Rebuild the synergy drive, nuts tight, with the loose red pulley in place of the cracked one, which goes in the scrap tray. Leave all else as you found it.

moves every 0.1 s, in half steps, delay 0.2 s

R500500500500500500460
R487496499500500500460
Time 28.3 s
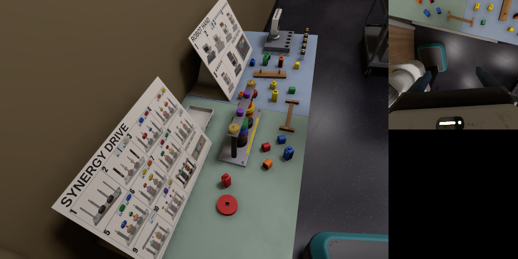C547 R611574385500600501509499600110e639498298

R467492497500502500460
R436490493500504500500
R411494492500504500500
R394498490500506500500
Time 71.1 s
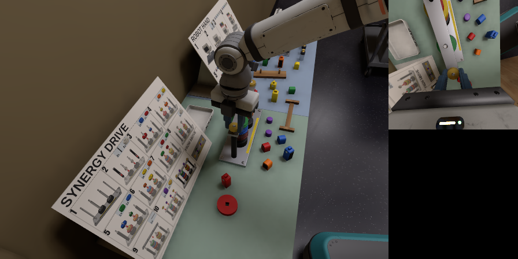C547 R510620362499600500593501464027e584522321

R500498500500388500500
R500498500500388500500
R500498500500386500500
R500496500500386500500
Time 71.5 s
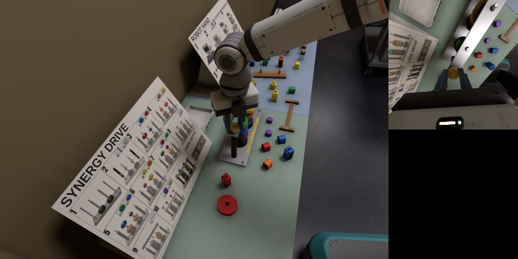C547 R510620362499600500592501540027e584522321

R500496500500386500500
R500496500500388500500
R502496501500386500500
R502496501500386500500
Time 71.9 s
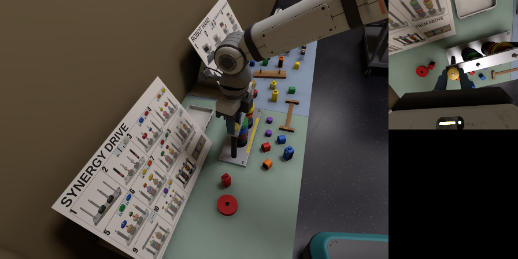C547 R510620362499600500537500593027e584522321

R502496501500386500500
R502496501500388500500
R502496501500388500500
R502496501500386500500
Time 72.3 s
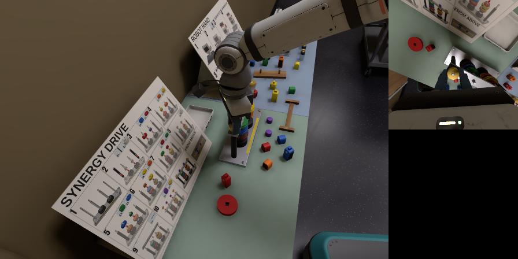C547 R510620361499600500461499592027e584522321

R501494503500386500500
R501494503500390500500
R502496501500406500500
R502500501500426500500
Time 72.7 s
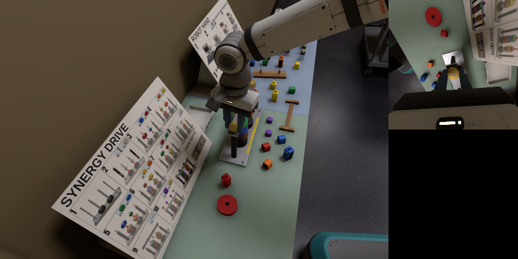C547 R510619362499600500408499538027e584522321

R502500501500456500500
hold
hold
hold
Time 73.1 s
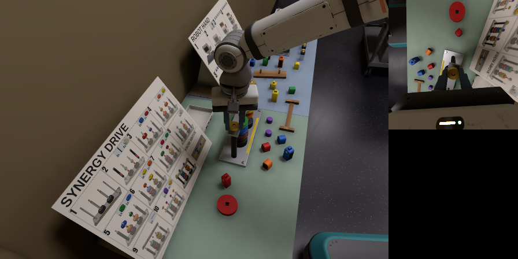C547 R510619361499600500400499504027e584522321

R500482500502502501500
R502466494502508501500
R514460471500528500500
R527476444500552500500
R534506425500578500500
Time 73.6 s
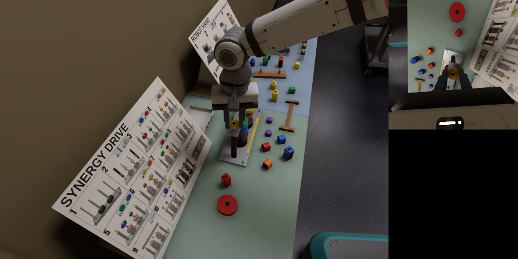C547 R511615361499600500400499508027e586519319

R537536424500596500500
R530562437498606499500
R523574453498608499500
R515582467498608499500
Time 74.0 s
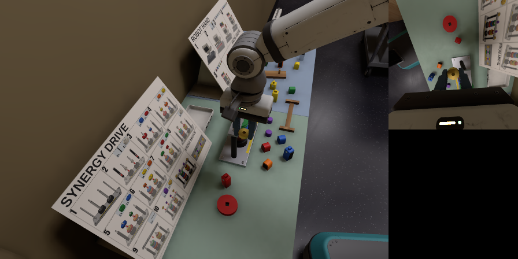C547 R517618347499600501420498560027e591514312

R512588477500608500500
R507596483500608500500
R507600488500604500500
R505594493499586502500
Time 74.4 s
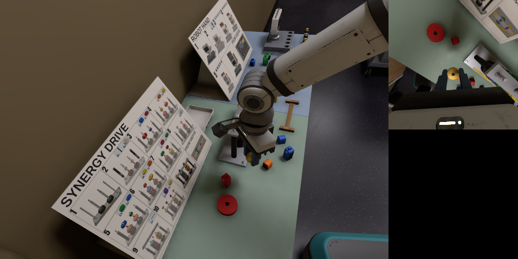C547 R520635340499600501482499598027e585519313

R503582497499564502500
R501558498499536502500
R500538500500514500519
R500516500
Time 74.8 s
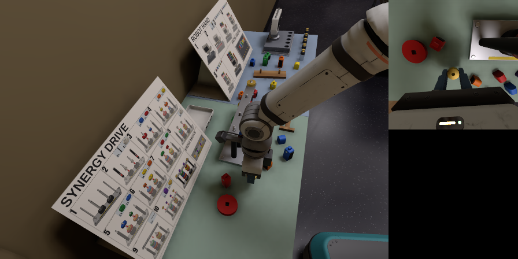C547 R520653339499600500535500594027e577526316

hold
hold
R500500500
hold
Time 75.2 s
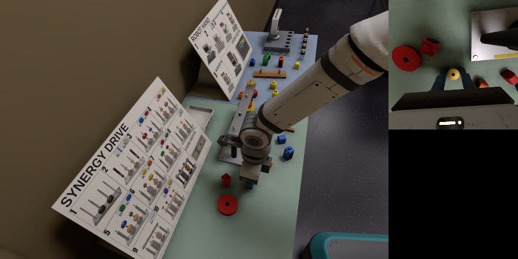C547 R520656339499600500538500593045e576527317

hold
hold
R500478500500502500500
R502454501500506500500
R501422507500520500500
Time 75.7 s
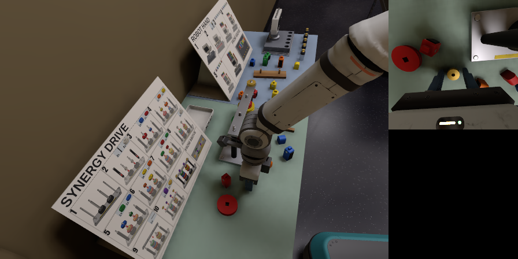C547 R520656339499600500538500593046e576527316

R503404514500536500500
R503394529500550500500
R506396543500560500500
R508406561500568500500
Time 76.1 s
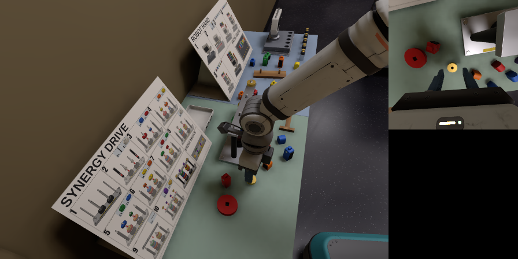C547 R520641341499600500553500585046e585518314

R509418575500574500500
R510434588500578500500
R512446598500580500500
R514458605498582499500
